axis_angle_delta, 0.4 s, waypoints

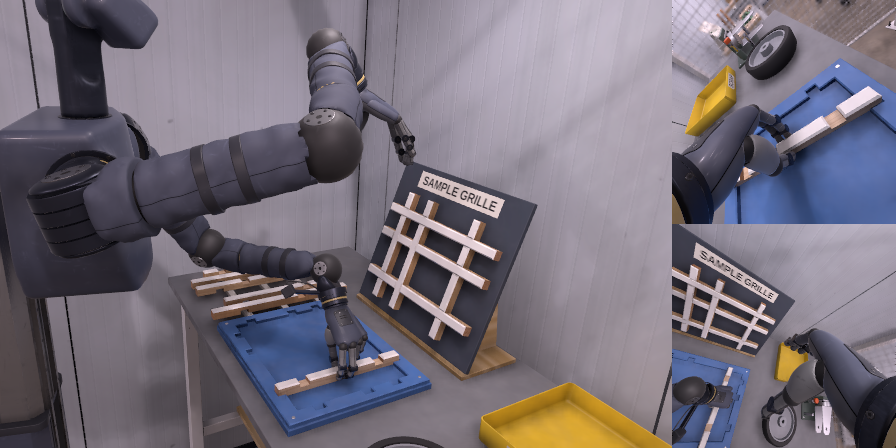R 554 11 492, 0 0 -100, 100 0 0, 96, tips 15 -12 123, 21 106 124, 4 106 125, -13 107 122, -28 104 102. L 502 17 21, -1 0 -100, -24 97 0, 17, tips 15 -31 124, 24 -63 125, 6 -63 125, -10 -43 55, -22 -42 51. Camera 209 -969 712, 25 91 -33, 97 -26 3

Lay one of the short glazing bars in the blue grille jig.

right position: 0.0 0.0 0.0
left position: 0.0 0.0 -0.2; gripper: 1.8; thumb: 0.0 0.1 0.0; index: 0.0 -0.2 0.0; middle: 0.0 -0.2 0.0; ring: 0.0 0.1 0.0; little: 0.0 0.0 0.0
